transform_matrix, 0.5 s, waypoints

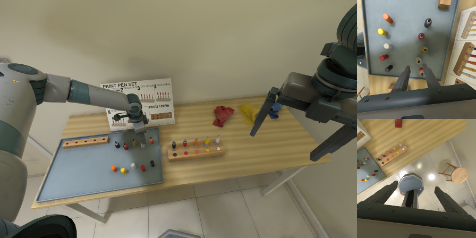R 393 -199 488, -1 0 -100, -34 -94 0, 128. L 582 303 97, -1 -1 -100, 83 55 -1, 44. Base. Camera 133 16 815, 65 12 -75, 19 -98 0
right matrix: 0.939 -0.343 -0.006 0.393 -0.343 -0.939 -0.002 -0.199 -0.005 0.004 -1.000 0.488; gripper: 0.128
left matrix: -0.551 0.834 -0.007 0.582 0.835 0.551 -0.006 0.303 -0.001 -0.009 -1.000 0.097; gripper: 0.044
base: 0.000 0.000 0.000

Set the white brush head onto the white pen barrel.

right matrix: 0.939 -0.343 -0.005 0.394 -0.343 -0.939 -0.002 -0.200 -0.004 0.004 -1.000 0.488
left matrix: -0.567 0.823 0.003 0.587 0.823 0.567 -0.002 0.316 -0.003 0.001 -1.000 0.025
